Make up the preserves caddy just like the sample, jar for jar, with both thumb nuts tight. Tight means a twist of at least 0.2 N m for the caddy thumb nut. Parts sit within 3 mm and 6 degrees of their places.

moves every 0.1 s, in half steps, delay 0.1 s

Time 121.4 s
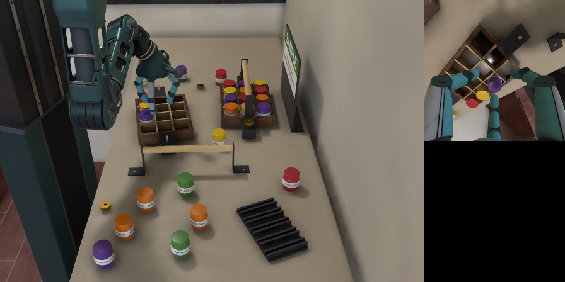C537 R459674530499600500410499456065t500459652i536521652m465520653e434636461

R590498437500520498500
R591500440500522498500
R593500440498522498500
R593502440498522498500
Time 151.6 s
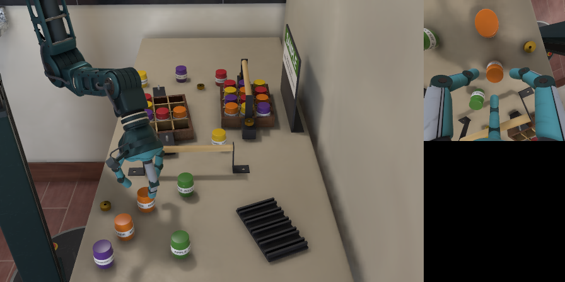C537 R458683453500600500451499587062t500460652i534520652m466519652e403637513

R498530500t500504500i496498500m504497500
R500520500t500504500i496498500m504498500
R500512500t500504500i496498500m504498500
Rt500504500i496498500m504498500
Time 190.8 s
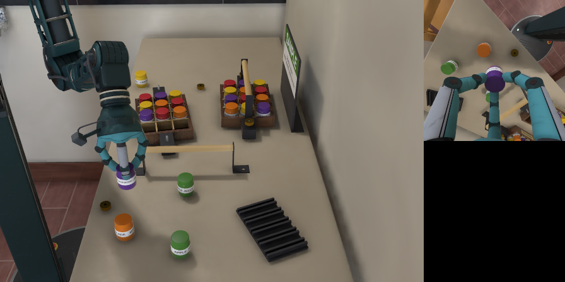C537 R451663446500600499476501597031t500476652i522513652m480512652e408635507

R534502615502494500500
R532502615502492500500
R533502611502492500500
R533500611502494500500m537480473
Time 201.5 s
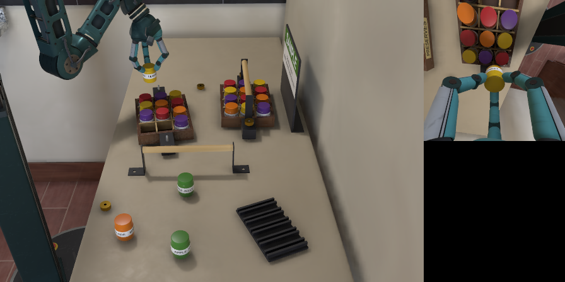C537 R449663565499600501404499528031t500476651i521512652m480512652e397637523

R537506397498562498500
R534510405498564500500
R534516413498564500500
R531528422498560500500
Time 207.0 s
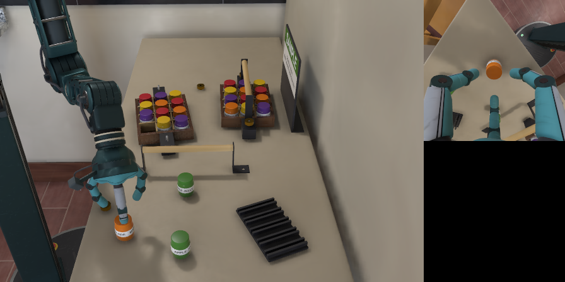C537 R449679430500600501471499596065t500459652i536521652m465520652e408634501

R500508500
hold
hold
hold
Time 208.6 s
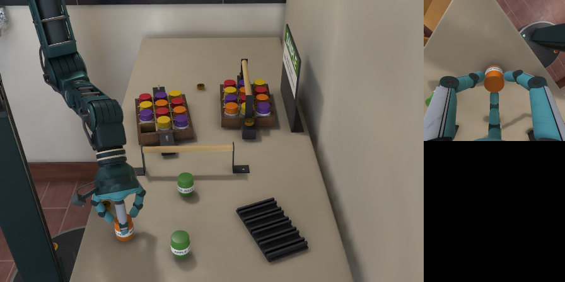C537 R448689429500600500471500596040t500472652i525514652m475514652e407634502

Rt500504500i496498500m504498500
Rt500499500i496498500m499500500
Rt500505498i492496497m508496497
Rt500518492i478487488m522487488
Rt500523489i473485483m528484483
Rt500521490m527484484
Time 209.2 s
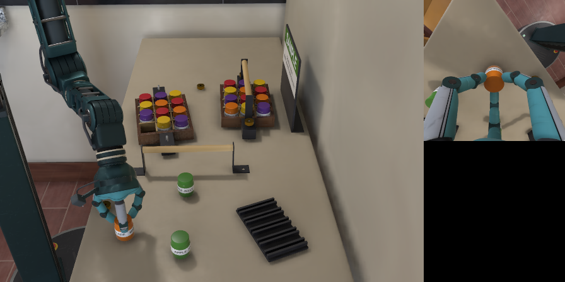C537 R448689429500600500471500596033t500475652i521512652m478513652e407634502

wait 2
R500492500
R500482500
R500466500
R502450504
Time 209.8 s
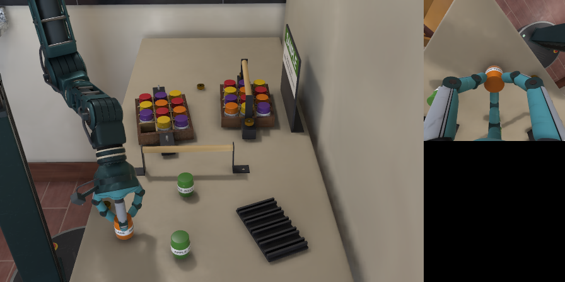C537 R448687429500600500471500596032t500476651i521512652m478513651e407634502

R502428518t500521490i473484483m528484483
R503414536500498500500t500524488i469483480m531482480
R502424564500496500500t500527485i466481476m534480476
R503442587500494500500t500528484i465480474m536479474
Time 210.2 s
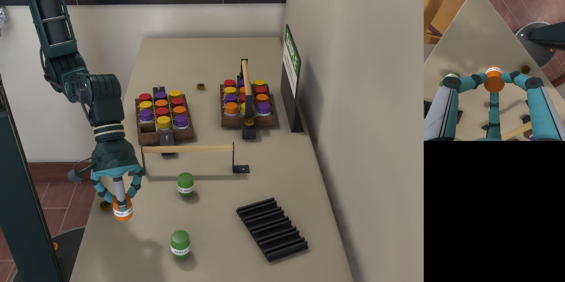C537 R449673433500600500470500595032t500476651i521512652m478513651e408634502

R503460603502494502500
R505474609502494502500t500528485
R504488613502494500500
R500496612502494500500
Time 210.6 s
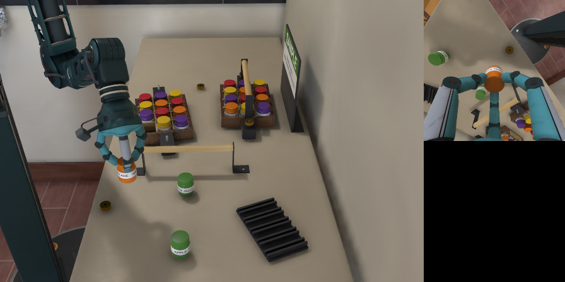C537 R449664453500600499466501594032t500476651i521512651m478512651e403637513

R498500612502494500500
R498500614502494500500
R500500614502494500500
R502500613502494500500
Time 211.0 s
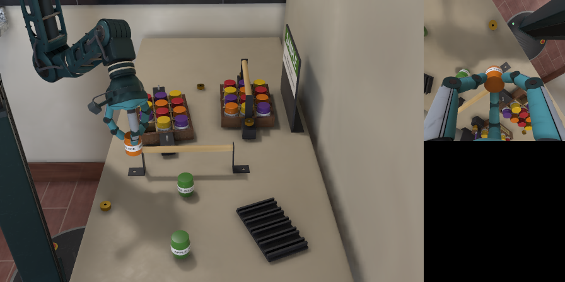C537 R449663477500600499462501593032t500476651i521512651m478512651e392637522

R505504609502494500500
R505508607502494500500
R503512607502494500500
R503516603502494502500
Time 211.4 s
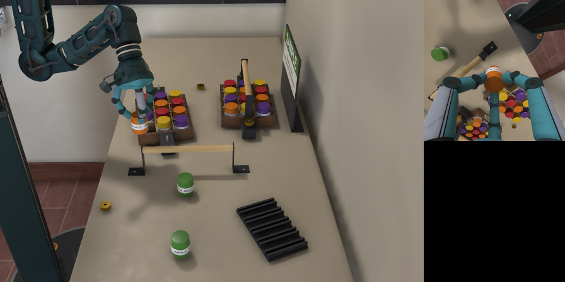C537 R450663500500600499458501591032t500476651i520512651m478512651e384637522

R504528595504494502500
R505538583504494500500
R503542556
R499542532
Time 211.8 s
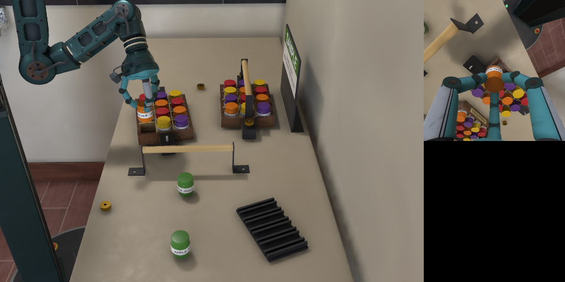C537 R450669520500600500454500589032t500476651i520512651m478512651e384637517

R499532512
R500522504
R500512500500500500500
R500506500
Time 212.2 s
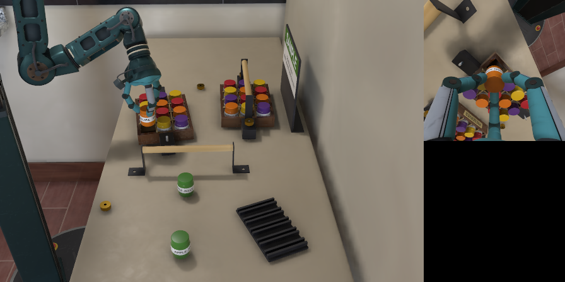C537 R450676524500600500454500589031t500476651i520512651m478513651e384636516

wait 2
R500500500
hold
R500502500
R498508502502500500500
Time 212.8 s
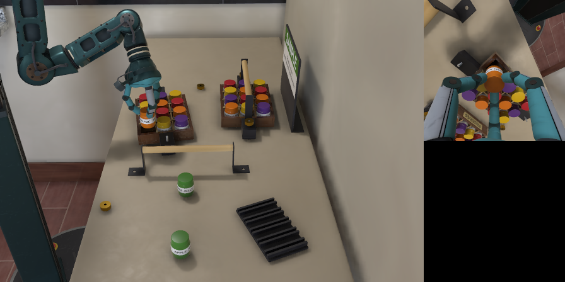C537 R450676524500600500454500589031t500476651i520512651m478513651e383636516

R496516504504500498500
R498524504
R500528502t500527485i465481474
R500528500i465481474
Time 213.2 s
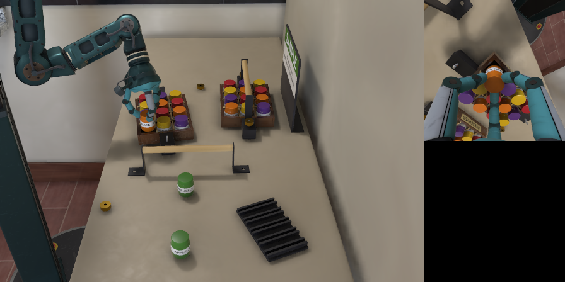C537 R450681525501600502454499589031t500476651i520512651m478513651e382636515

R500528500i465481474
R500522500i465481474
R498512500i465481474
Ri465481474
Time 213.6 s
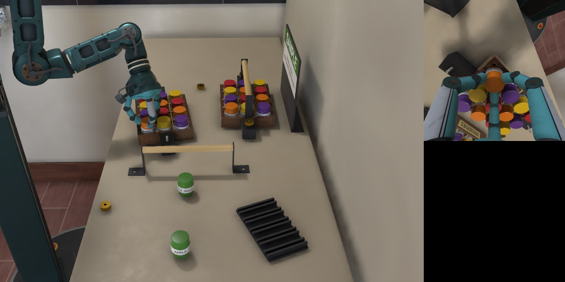C537 R450686525501600502454499589031t500476651i520512651m478513651e381636515

Ri465481474
R500500500i465481475
Ri464481475
Rt500521490i472485482m529483482
Rt500507498i489495496m511494496
R500498500t500499500i501500500m500500501
R500494500t500499500m499500500
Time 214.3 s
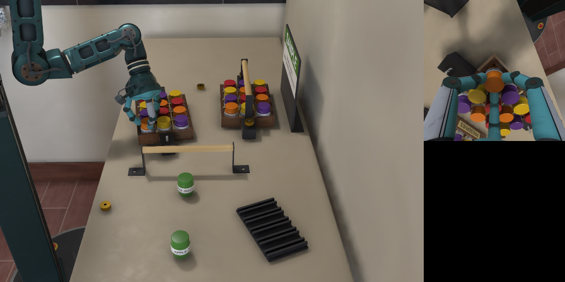C537 R450686525501600502454499589032t500476651i521512651m478513652e380636515

R500490500t500499499i501501499m499501499
R500480500t500498499i501501499m499501499
R500468500t500494500i506503500m496503500
R502458498t500487501i512507501m490506500
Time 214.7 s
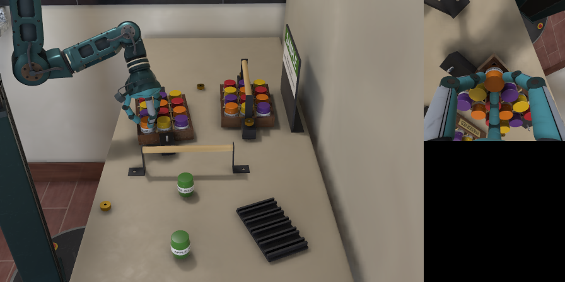C537 R450684525501600502454499589037t500473651i523513651m476514652e381636515

R509454491500504502500t500488501i512507501m489506500
R531456469498512502500t500491501
R555464444498520500500m496502500
R566478429500526500500
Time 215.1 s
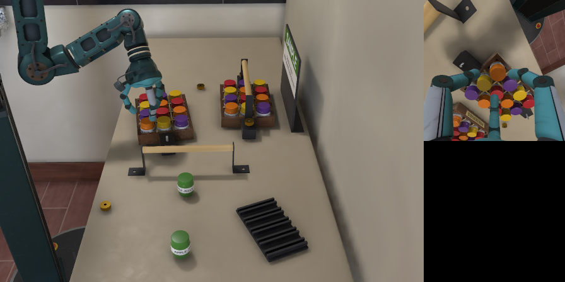C537 R452675522500600502457499590062t500461652i534520652m466520652e385637518

R569488424498528502500
R571494422498528502500
R569498422498528500500
R567500423498526500500
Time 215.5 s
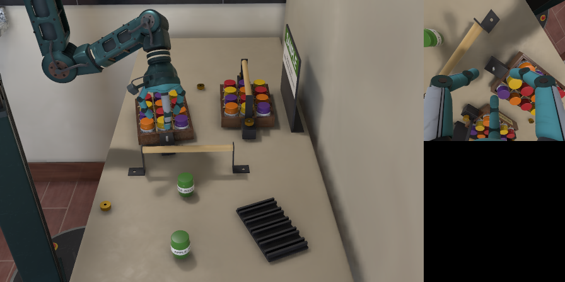C537 R467671507500600501476498597065t500459652i536521652m465520652e401637521

R562500431498524500500
R549498448498520500500
R533500465498514500500
R517506483
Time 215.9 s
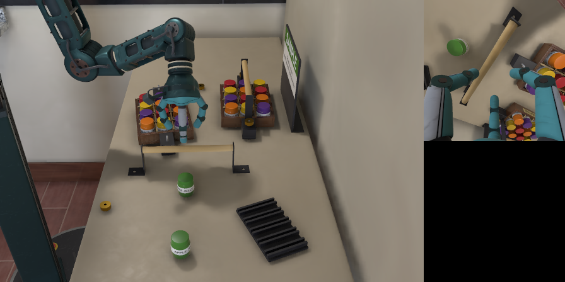C537 R480671492499600501493499600065t500459652i536521652m465520652e417634518

R504512494
R498512500
R498508502
hold
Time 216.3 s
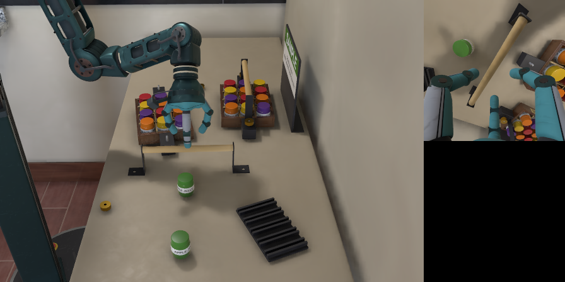C537 R482673490500600501496499600065t500459652i536521652m465520652e419634517

hold
hold
R498504500t500505500i496498500m504498500
R498508500
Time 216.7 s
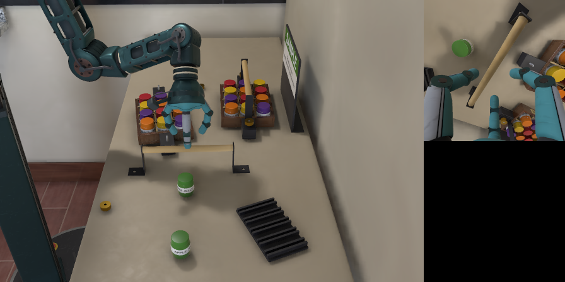C537 R482673490500600501496499600065t500459652i536521652m465520652e419634517

R500516500t500505500i496498500
R502522498t500504500i496498500m503498500
R502530498i496498499m503498499
R500534498t500512496i484491495m516491495
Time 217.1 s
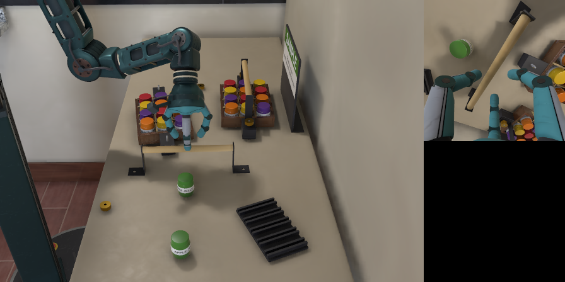C537 R482677490500600501496499600055t500465652i531518652m468518652e418634517

R498526500t500501500i499500500m500500501
R500516500t500509498i490494497m510494498
R500508500t500495502i506504503m494503503
hold
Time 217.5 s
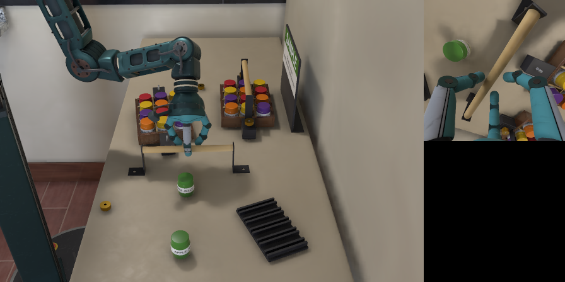C537 R482682490500600501496499600040t500471651i524514651m475514651e417634517

hold
Rt500497501
Rt500502500i497498500m503498500
Rt500505500i495497500m505497500
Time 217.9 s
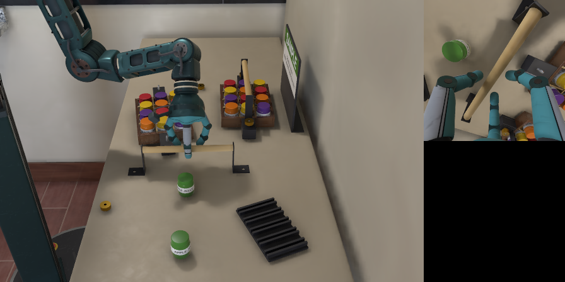C537 R482683490500600501496499600049t500467652i528516653m472516653e417634517

hold
Rt500505500i495497500m505497500
Rt500504500i495497500m505497500
Rt500504500i495497500m505497500
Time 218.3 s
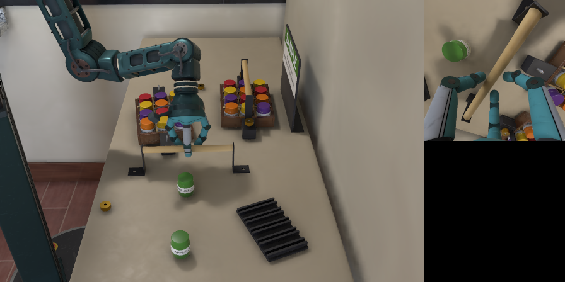C537 R482682490500600501496499600036t500473652i522513653m478513653e417634517

Rt500505500i495497500m505497500
Rt500505500i495497500m505497500
Rt500505500i495497500m505497500
Rt500499500i495497500m505497500
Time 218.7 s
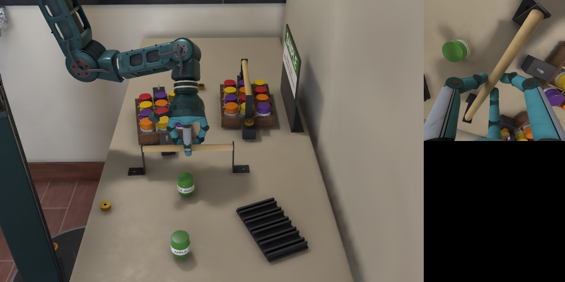C537 R482682490500600501496499600024t500478653i517510653m483510653e417634517

Ri494497499m505497499
Rt500500499i494496499m506497499
Ri494497499m506497499
Ri495497500
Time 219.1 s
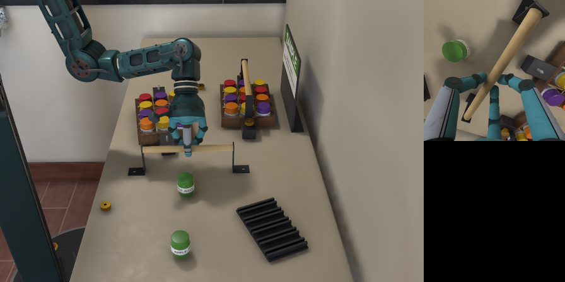C537 R482683490500600501496499600018t500475653i512507653m488507653e417634517

Ri495497500m505497500
R500498500t500502499i494497499m505497499
R500488500i494496498m506497499e498490502
R500474500t500507497i491495494m508495495e498474502
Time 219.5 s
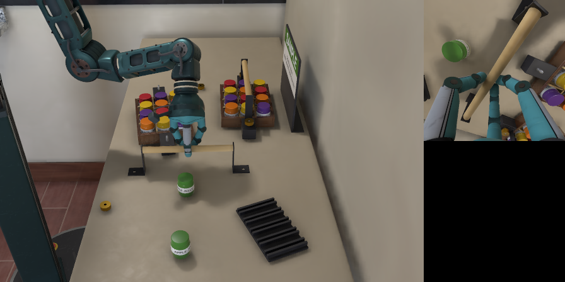C537 R482682490500600501496499600014t500474653i508505654m491505653e417634517

R500460500t500520491i478487483m521488484e498462500
R500458500t500531484i467481470m532482470e498458500
R500468500t500534481i465480466m534480466e498466500
R500484500m533481468
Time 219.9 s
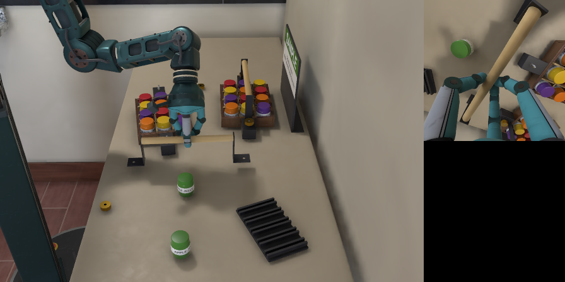C537 R482674490500600501496499600007t500476652i505503651m495503651e417627517

hold
hold
hold
hold
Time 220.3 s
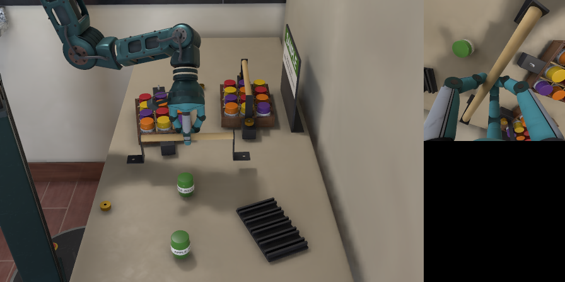C537 R482673490500600501496499600007t500477652i505503651m495503651e417625517

R496478506498494500500
R493458515498486500500
R485452539500468500500
R475460558500450500500
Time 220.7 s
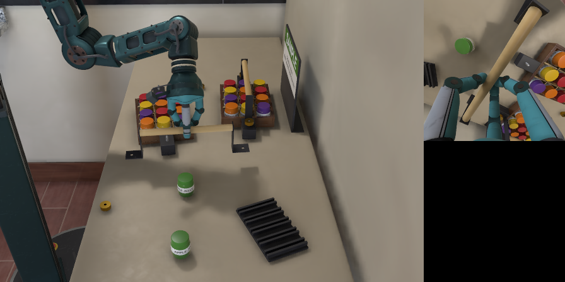C537 R481668492500600500488500599007t500477652i505503651m495503651e416626518

R472472568500440500500
R472484570500438500500
R472492572502438500500
R470496570502438500500
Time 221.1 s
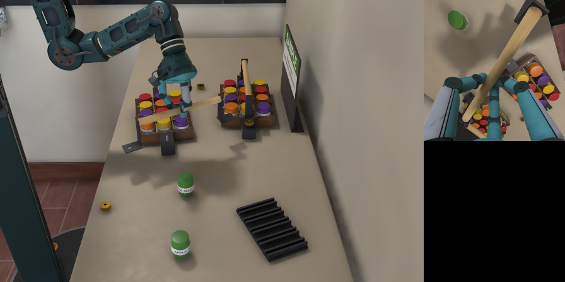C537 R475663506500600499447501585007t500477652i505503651m495503651e405628521

R468498570500438500500
R466500569500438500500
R466500569502438500500
R466498569502438500500
